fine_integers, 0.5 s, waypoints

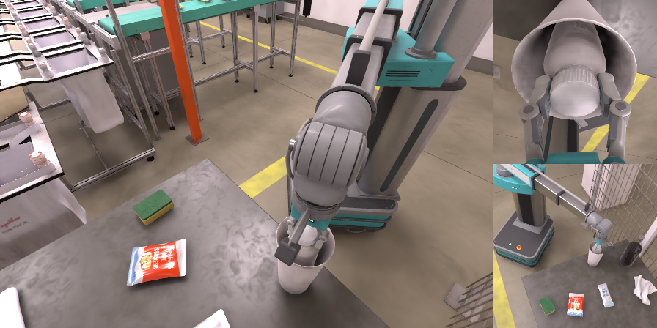R 354 789 199, 0 0 -100, 91 -42 0, 36. Camera 427 1008 593, 9 -70 -70, -100 -9 -3
35425,78872,19926,-26489,-16841,-14,3594

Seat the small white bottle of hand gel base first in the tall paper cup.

35351,78819,14166,-26488,-16840,-16,146
